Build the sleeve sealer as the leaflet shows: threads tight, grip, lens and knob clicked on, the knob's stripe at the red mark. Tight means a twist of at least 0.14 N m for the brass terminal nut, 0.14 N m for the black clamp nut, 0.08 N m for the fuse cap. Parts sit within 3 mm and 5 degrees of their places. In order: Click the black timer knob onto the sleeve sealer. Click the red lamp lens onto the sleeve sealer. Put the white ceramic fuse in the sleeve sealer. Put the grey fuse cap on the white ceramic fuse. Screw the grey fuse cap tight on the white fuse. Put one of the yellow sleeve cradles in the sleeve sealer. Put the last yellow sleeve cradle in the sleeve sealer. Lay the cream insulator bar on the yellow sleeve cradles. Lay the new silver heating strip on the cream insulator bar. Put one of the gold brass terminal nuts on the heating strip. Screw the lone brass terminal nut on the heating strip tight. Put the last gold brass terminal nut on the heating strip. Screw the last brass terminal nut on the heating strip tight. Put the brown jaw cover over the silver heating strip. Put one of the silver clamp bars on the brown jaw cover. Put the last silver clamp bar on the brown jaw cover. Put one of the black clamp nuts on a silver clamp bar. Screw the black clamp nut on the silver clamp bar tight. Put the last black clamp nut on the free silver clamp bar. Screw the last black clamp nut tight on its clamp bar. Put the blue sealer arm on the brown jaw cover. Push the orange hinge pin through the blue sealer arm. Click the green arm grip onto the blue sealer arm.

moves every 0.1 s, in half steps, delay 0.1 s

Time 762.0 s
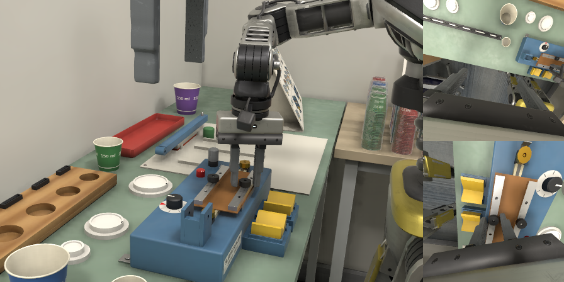C519 R520590454500600500401500484029e533525524 L493524369500600500531500595110e537500322

R502500499500398500500
R500500500500398500500
R500500500502398499500
R500498500500400500500
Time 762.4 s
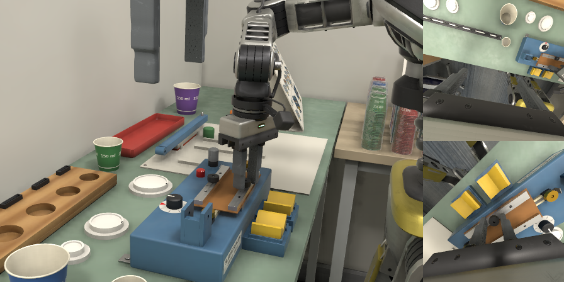C519 R520591454500600500439500421029e532522524 L493524369500600500531500595110e537500322

R500500500500400500500
R500500500500398500500
R500500500500398500500
R500498500500398500500
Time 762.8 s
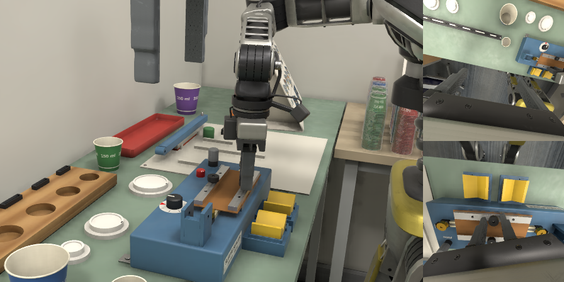C519 R520590454499600500518500402029e531517523 L493524369500600500531500595110e537500322

R500498500500404500500
R500500500502440499500
R500502500500478500500
hold
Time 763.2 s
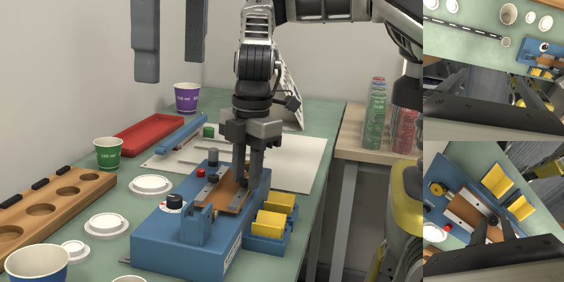C519 R520590454500600500566500425029e531515523 L493524369500600500531500595110e537500322

R500500500500500500500
R500498500500500500490
hold
hold
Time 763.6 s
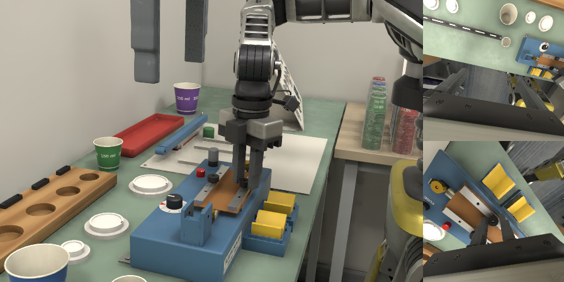C519 R520590454500600500567500426021e531515523 L493524369500600500531500595110e537500322

hold
R500500500500500500497
hold
R500500500500508500500
R500500500500546500500
R500500500500586500500
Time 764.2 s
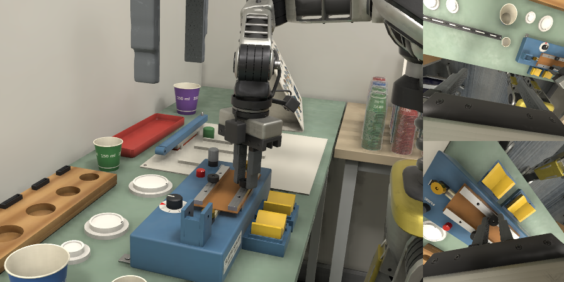C519 R520590454500600500563500422021e531516523 L493524369500600500531500595110e537500322

R500500500500606500500
R500500500500608500500
R500500500500610500500
R500500500500610500500
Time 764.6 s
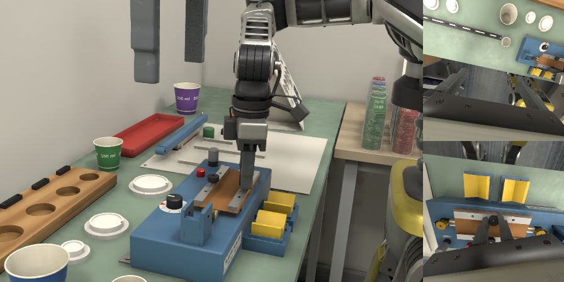C519 R520590454500600500492500400021e532518523 L493524369500600500531500595110e537500322

R500500500500610500500
R500500500500610500500
R500500500500610500500
R499500503500610500500
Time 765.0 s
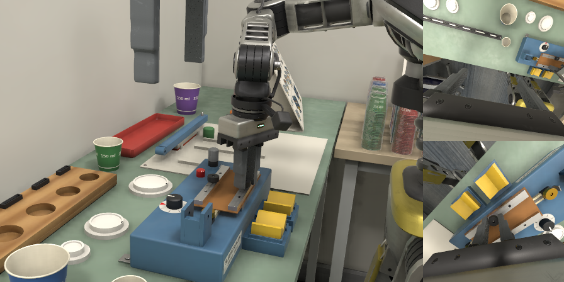C519 R520590454500600500422500437021e532522524 L493524369500600500531500595110e537500322

R499500503500610500500
R499500503500610500500
R499498503500610500500
R501498502500610500500
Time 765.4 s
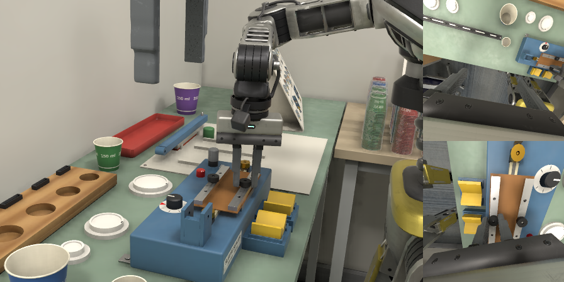C519 R519590454500600500401500512021e534527524 L493524369500600500531500595110e537500322

R501498502500610500500
R501498502500610500500
R501498502500610500500
R501498502500610500500
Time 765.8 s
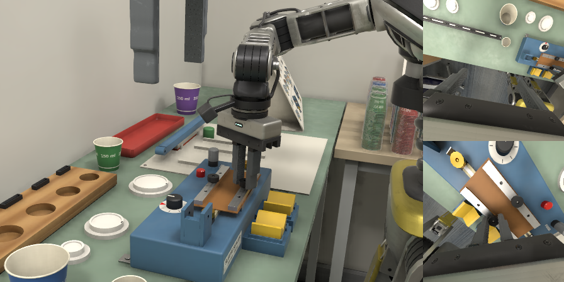C519 R519590454500600500449500586021e536533524 L493524369500600500531500595110e537500322

R504498503499610498500
R504498503499610498500
R504500503500608500500
R504500503500608500500
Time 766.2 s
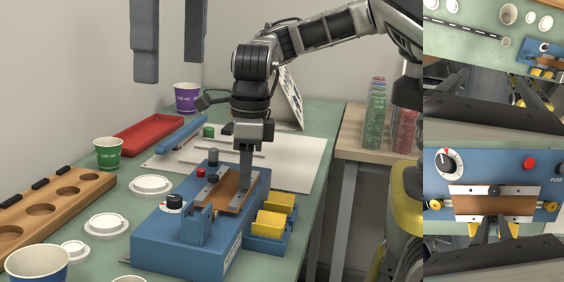C519 R519590454500600499517501599021e538537524 L492524369500600500531500595110e537500322

R504500500499610498500
R504500500499610498500
R504500500499610498500
R504500500499602498500
